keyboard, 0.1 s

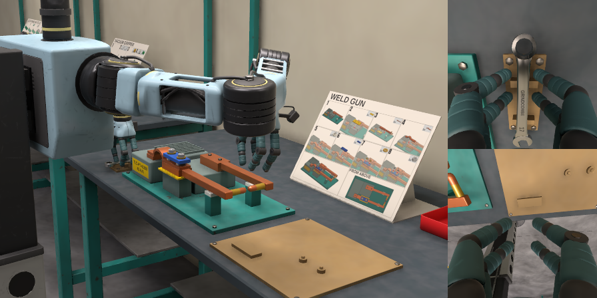R 72 413 1343, -16 98 -8, 46 0 -89, 25, tips 19 -21 131, 19 21 132, -19 20 131, -19 -20 131. L -319 593 1945, 2 100 -2, -54 3 84, 27, tips 19 22 131, 19 -22 131, -19 -22 131, -19 22 131. Base. Camera 611, 0 27 96, 100 -1 0

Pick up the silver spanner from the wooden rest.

L> x1 thumb 0 -3 0 index 0 3 0 middle 0 3 0 ring 0 -2 -1
